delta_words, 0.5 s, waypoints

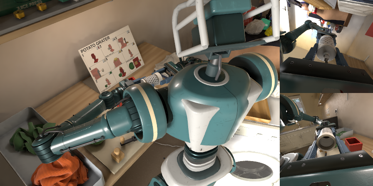R 85 649 781, -84 0 -54, -54 -2 84, 58. L 34 648 748, 84 0 54, -54 1 84, 54. Base. Camera 1753, 0 69 72, 100 0 0

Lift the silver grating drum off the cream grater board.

R left 1 up 1 near 2 tipaway 0 close 13 L left 1 up 1 near 1 tipaway 0 close 14 B473518631
